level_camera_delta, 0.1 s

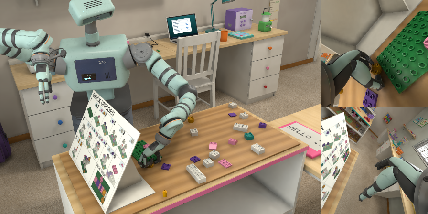R -425 465 1055, 0 100 -3, 15 -3 -99, 81, tips 13 -10 103, 18 89 104, 3 89 105. L -71 789 1045, -2 100 -1, 86 2 52, 22, tips 13 -15 90, 14 -63 92, 5 -36 63. Base. Camera 797, -2 45 89, 100 4 0

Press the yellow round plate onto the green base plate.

R500500500t500500500 L500500500500500500493t500498500i500502499m500500499 B500500500
